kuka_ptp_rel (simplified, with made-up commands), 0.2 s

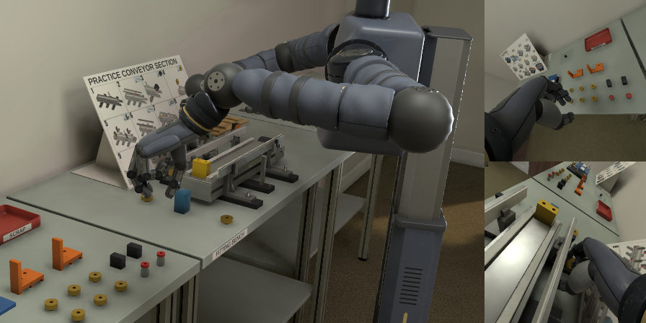R joints 56 56 -77 104 91 -49 -27, 459 -167 40, -12 4 -99, 40 92 -1, 25, tips 15 19 124, 16 73 125, 6 44 74, -10 40 65, -21 39 60. L joints 77 107 -76 131 73 -57 36, 390 431 223, 0 0 -100, -100 -9 0, 21, tips 15 -28 125, 24 -65 125, 6 -64 125, -10 -40 66, -21 -39 60. Torso joints 751. Base. Camera 135 1534 684, 10 -94 -33, -99 -13 7

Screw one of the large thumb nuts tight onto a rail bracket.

R: PTP_REL {A1 0.09, A2 -0.34, A3 0.10, A4 -0.63, A5 0.28, A6 -0.19, A7 -0.38}
R: GRIP(34.2)
R: SET_index({index_x -0.5, index_y 0.9, index_z -0.1})
L: PTP_REL {A1 -0.01, A2 -0.09, A3 -0.01, A4 -0.07, A5 -0.02, A6 -0.02, A7 0.01}
L: GRIP(21.0)
